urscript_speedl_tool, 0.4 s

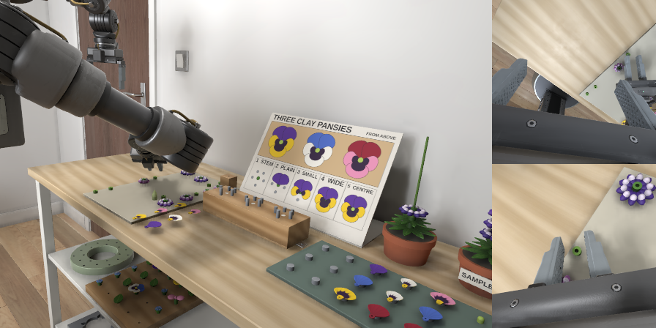R -293 347 1175, -1 68 73, 100 0 1, 26. L -481 83 1257, 0 100 0, 97 0 -26, 110. Base. Camera 399, 2 26 97, 100 -6 0

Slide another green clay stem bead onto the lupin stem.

speedl(in_tool([-0.022, -0.005, 0.021, 0.00, 0.00, 0.00]), a=5) # right
rq_move(194) # right
speedl(in_tool([0.000, 0.000, 0.000, 0.00, 0.00, 0.00]), a=5) # left
rq_move(0) # left
set_base([0.000, 0.000, 0.000])
